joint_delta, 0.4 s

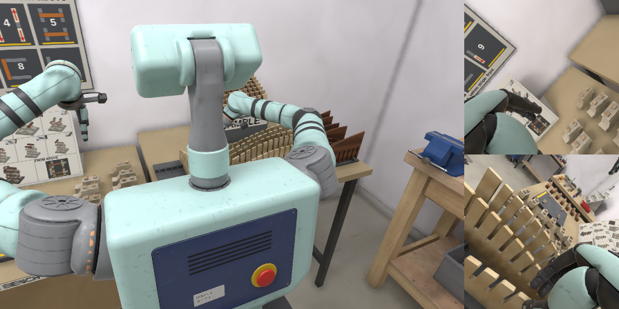R joints 79 57 -69 69 147 -79 -45, 579 -201 91, 0 4 -100, 6 100 4, 13, tips 13 26 104, 18 52 105, 3 52 105. L joints 82 65 -43 110 105 -113 94, 537 203 263, 0 0 -100, -100 0 0, 81, tips 13 10 103, 18 -89 104, 3 -89 105. Torso joints 231. Base. Camera -317 132 658, 77 -36 -52, -40 -92 4

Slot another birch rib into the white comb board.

R494496489496500518481500t500500500i500500500m500501499 L499500500500499501500500 B500500500
